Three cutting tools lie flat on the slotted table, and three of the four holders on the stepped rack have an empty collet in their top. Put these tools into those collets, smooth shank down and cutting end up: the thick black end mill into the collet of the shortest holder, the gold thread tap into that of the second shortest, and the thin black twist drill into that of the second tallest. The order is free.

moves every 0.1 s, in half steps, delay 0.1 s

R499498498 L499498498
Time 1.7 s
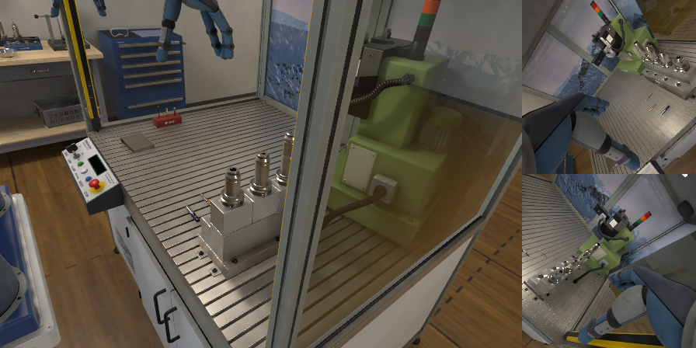C532 R475529382500600500579500561081t513490603i518589604m503589605r489590602e385492327 L396528459500600500421500439081t513510603i518411604m503411605r489410602e334494376

Rm500499500
Ri498500500m500484499r500491501
Ri496500500m500463488r500464495
Ri496500500m501452468r502446473
Ri497500500m502463463r502455456
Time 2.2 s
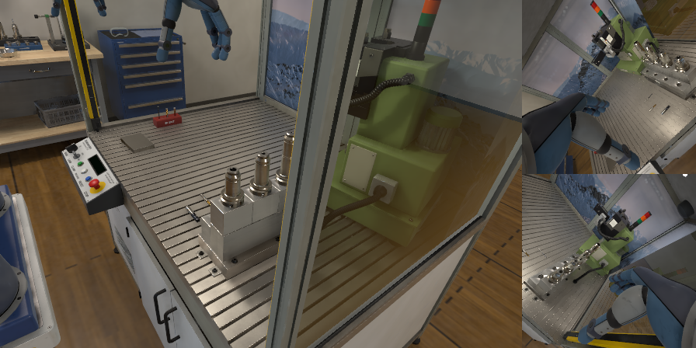C532 R475529382500600500579500561069t513490603i514589604m504554594r489555597e385492327 L396528459500600500421500439081t513510603i518411604m503411605r489410602e334494376

R496498498m502483472r502478459
Rr501496477
Rm500498494
Rm500500496r500500497
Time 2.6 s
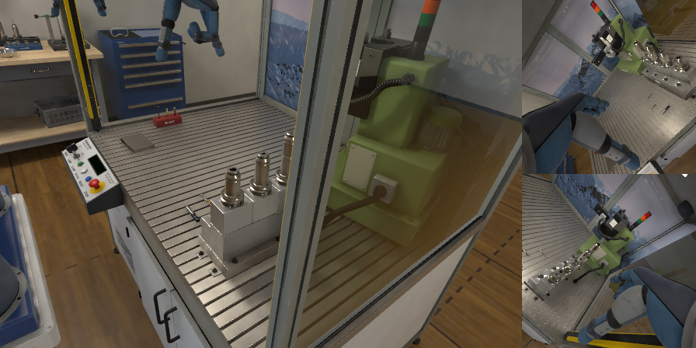C532 R475529382500600500579500561061t513489603i513589604m505537566r492533557e385492327 L396528459500600500421500439081t513510603i518411604m503411605r489410602e334494376

L496498498
Re501512502 Le500512500
Rm500500499e504522502 Le502520503
Re504524502 Le505524504
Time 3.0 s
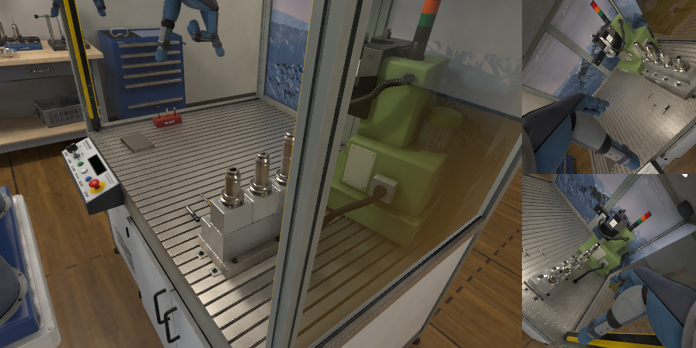C532 R475529382500600500579500561061t513489603i513589604m505537563r491533555e385495327 L396528459500600500421500439081t513510603i518411604m503411605r489410602e334496376

Re504518502 Le504518502
hold
hold
hold
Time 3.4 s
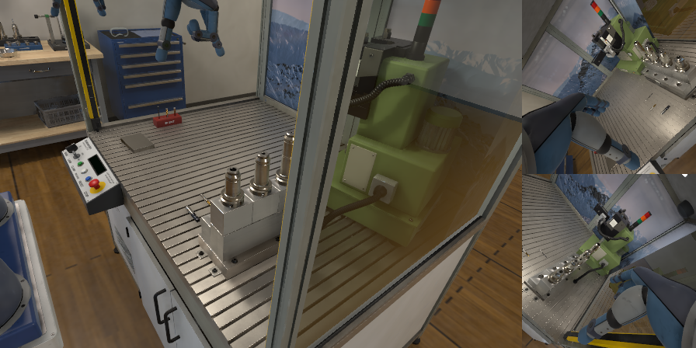C532 R475529382500600500579500561061t513489603i513589604m505537562r491533555e385497328 L396528459500600500421500439081t513510603i518411604m503411605r489410602e335499377

hold
R494508519t500502501i500498501
R491516541503500500500t500509500i499491499
R489524560t500512496i500489496
R487530574503500500500t500512494i500488491
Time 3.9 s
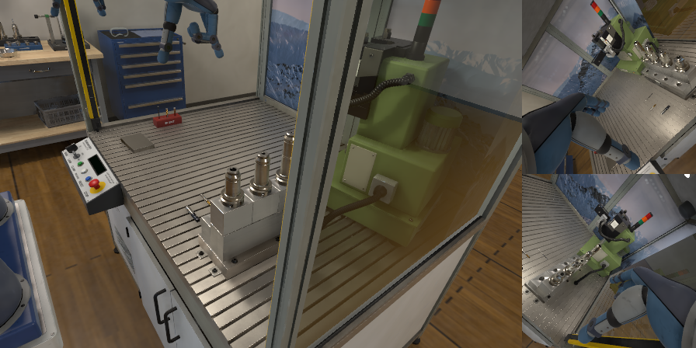C532 R474531388499600501579500561054t512493604i513582605m505537562r491533555e387497329 L396528459500600500421500439081t513510603i518411604m503411605r489410602e335498377

R487538584506500501500i500489487
R488542588506500501500i500489491
R489546590506500501500i501489495
R491548589506500501500t498495491i501490499
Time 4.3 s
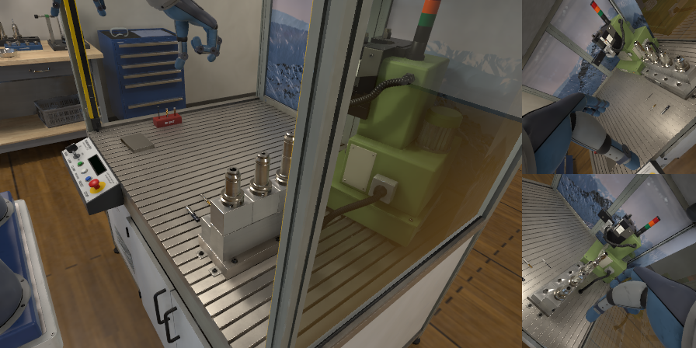C532 R472540408499600504579499561030t513509607i513567592m505537562r491533555e393497335 L396528459500600500421500439081t513510603i518411604m503411605r489410602e335498377

R492550588506498501500t499500488i502488500
R494552586506498501500t500509491i501495500
R496554582506500501500t501510494i501495500
R497556581506500501500t501509497i500497500
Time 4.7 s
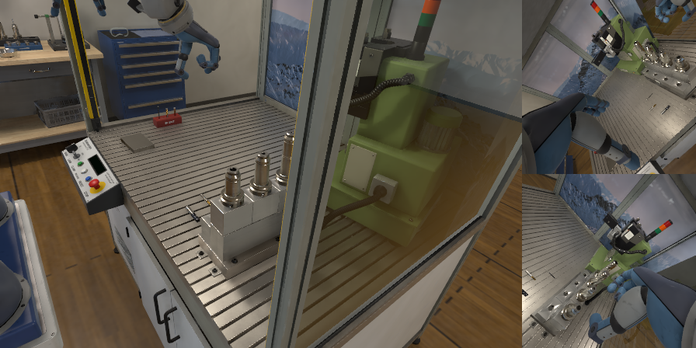C532 R470552428497600507579498561023t513511593i515557592m505537562r491533555e403499345 L396528459500600500421500439081t513510603i518411604m503411605r489410602e335499377

R499560580506500501500t501510499
R501564579t501510499
R504566576506500501500t500503499i500497499
R504568574t500506497i502490495m500500498r500501498
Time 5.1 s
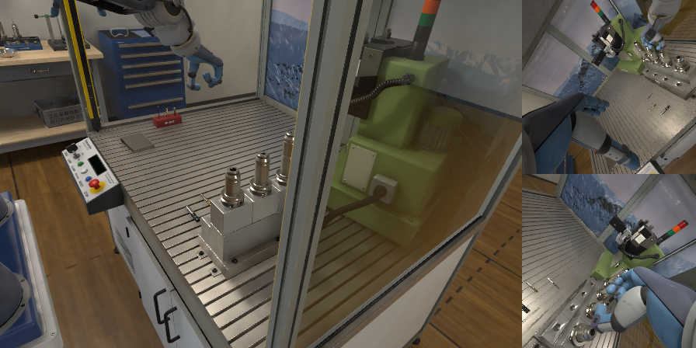C532 R471566446496599510579497561010t514522591i515554592m505537562r491533555e412504358 L396528459500600500421500439081t513510603i518411604m503411605r489410602e335499377

R506570570506500501500t500501500i500500499m500500501r500501500
R507572567506500501500t501503500i500503501m500500501r500500501
R509574563506500501500m500500501
R509578563506500501500
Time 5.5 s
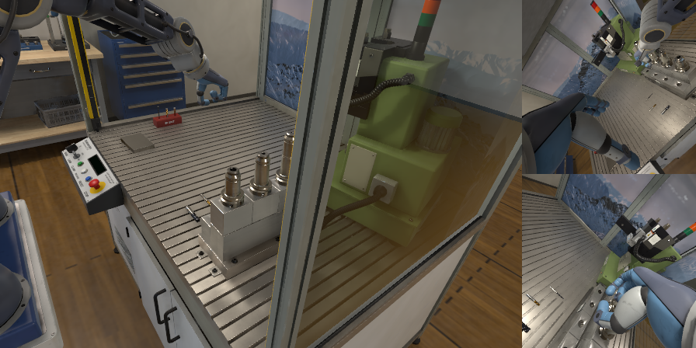C532 R472583462495599514579495561007t515525590i515552591m505537563r491534555e419512373 L396528459500600500421500439081t513510603i518411604m503411605r489410602e335499377

R511580559506500501500
R513582555506500501500
R513584552506500501500
R514586549506500501500
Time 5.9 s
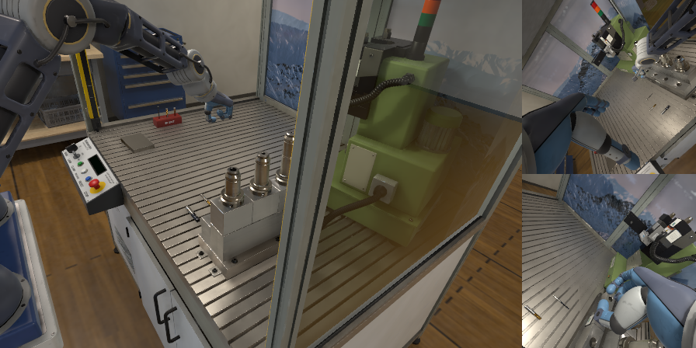C532 R475601476494598517579494561007t515526590i515554592m505537562r491534556e424524387 L396528459500600500421500439081t513510603i518411604m503411605r489410602e335499377

R516588545506500501500
R516590543506500501500
R516592538506500501500
R516594535506500501500
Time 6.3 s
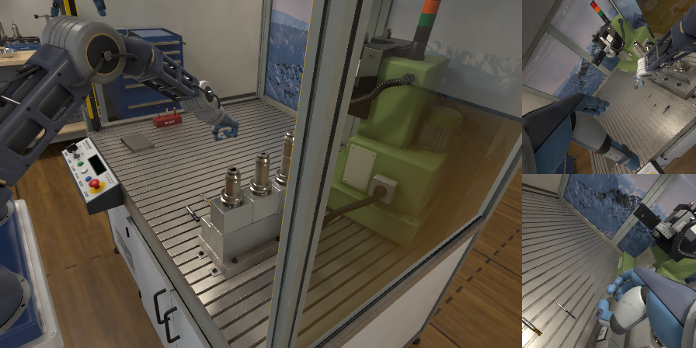C532 R479622486493597521579493561007t515526590i515554592m505537562r491534556e428540399 L396528459500600500421500439081t513510603i518411604m503411605r489410602e335499376

R514594532
R513596528506500501500
R515596524
R517598520506500501500
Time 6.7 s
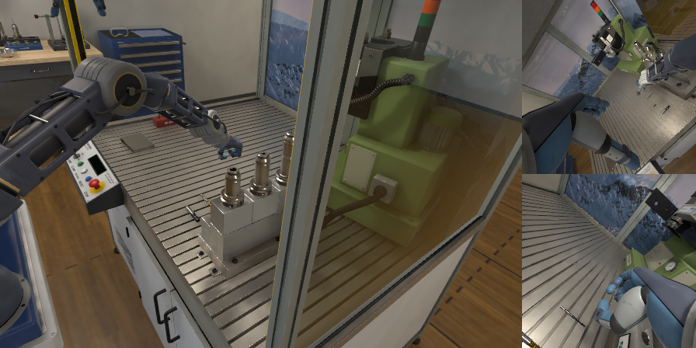C532 R482644494491597524579492561007t515526590i515554592m505537562r491534556e432559407 L395528459500600500421500439081t513510603i518411604m503411605r489410602e335499376

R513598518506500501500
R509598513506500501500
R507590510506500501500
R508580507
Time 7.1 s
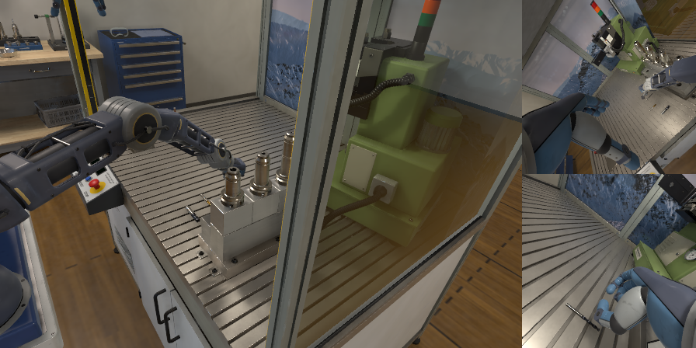C532 R485666498490596527579491561007t515526590i515554592m505537562r491534556e436581410 L395528459500600500421500439081t513510603i518411604m503411605r489410602e335499376

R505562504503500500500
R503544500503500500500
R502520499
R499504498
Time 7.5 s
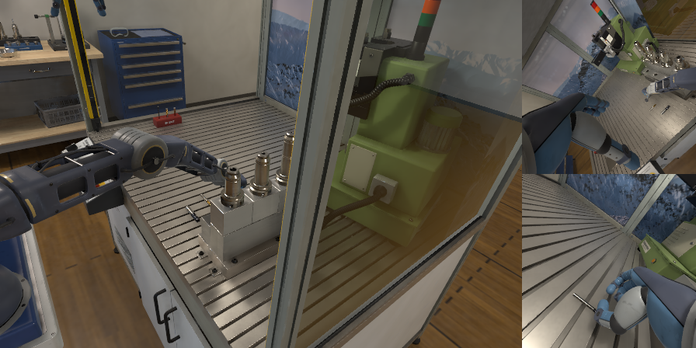C532 R486679499490595529579490560007t515526590i515554592m505537562r491534556e437593409 L396528459500600500421500439081t513510603i518411604m503411605r489410602e335499376

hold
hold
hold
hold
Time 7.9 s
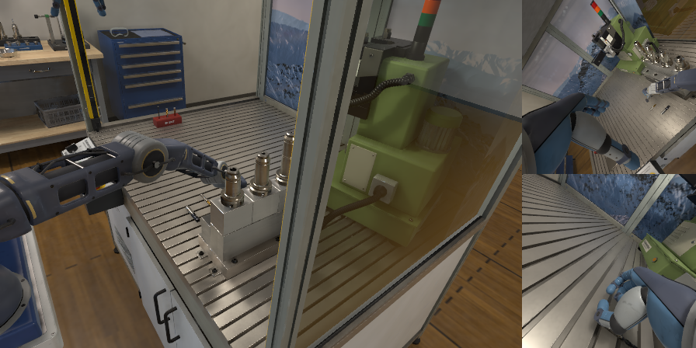C532 R486679499490595529579490560007t515526590i515554592m505537562r491534556e437593409 L396528459500600500421500439081t513510603i518411604m503411605r489410602e335499376

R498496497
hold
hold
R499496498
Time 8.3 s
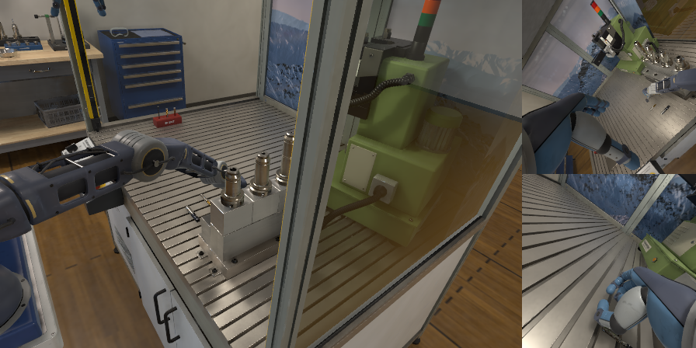C532 R486679499490595529579490560007t515526590i515554592m505537562r491534556e437593409 L395528459500600500421500439081t513510603i518411604m503411605r489410602e335499376

hold
R500498493499500498500
R512498469489498495500
R526496444477498492500
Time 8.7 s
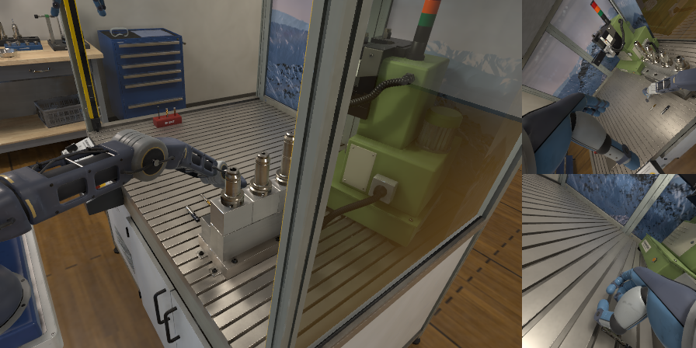C532 R486679497491596527579490561007t515526590i515554592m505537562r491534556e437590409 L396528459500600500421500439081t513510603i518411604m503411605r489410602e335499376

R532496432470498490500
R529498432470498490500
R526498441476500491500
R520498456482500493500
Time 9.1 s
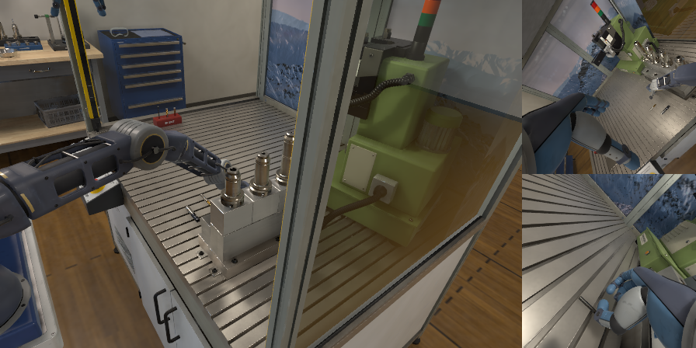C532 R494678483498600507578497563007t515526590i515554592m505537562r491534556e438583409 L395528459500600500421500439081t513510603i518411604m503411605r489410602e335499376

R509498476490500497500
hold
hold
hold
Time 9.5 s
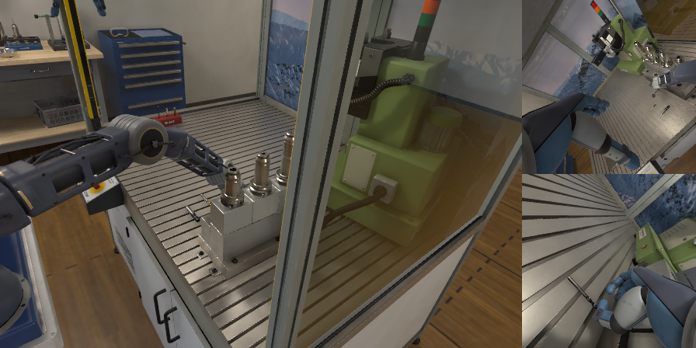C532 R496679478500600501578499563007t515526590i515554592m505537562r491534556e438582409 L396528459500600500421500439081t513510603i518411604m503411605r489410602e335499376

R492504503497500500500
R489510508497502500500
R490516510500504500500
R491524509500504500500
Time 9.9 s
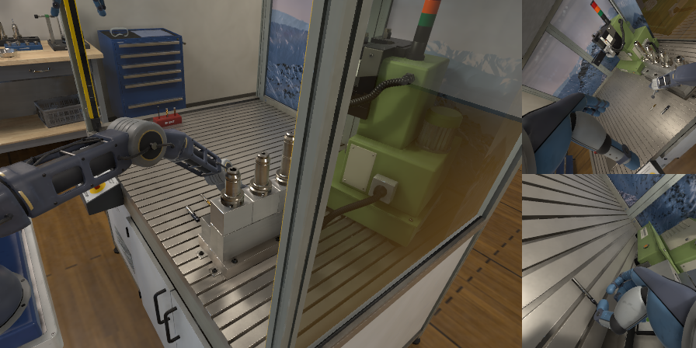C532 R494681480500600500579500562007t515526590i515554592m505537562r491534556e436586410 L396528459500600500421500439081t513510603i518411604m503411605r489410602e335499376

R495530506
R497532502
R499524498
R499516498
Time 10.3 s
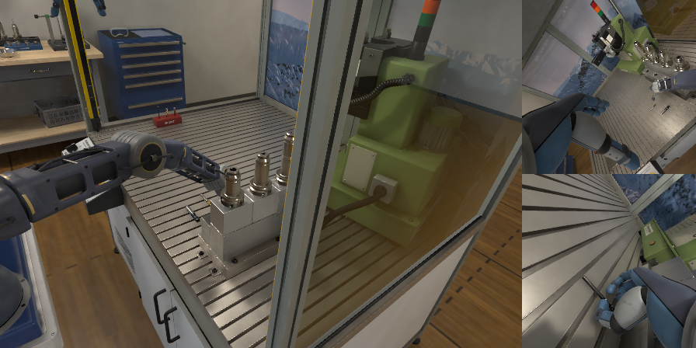C532 R494688481500600500579500561007t515526590i515554592m505537562r491534556e436593410 L396528459500600500421500439081t513510603i518411604m503411605r489410602e335499376

hold
R498502497
Rt500505501i500496501
hold
hold
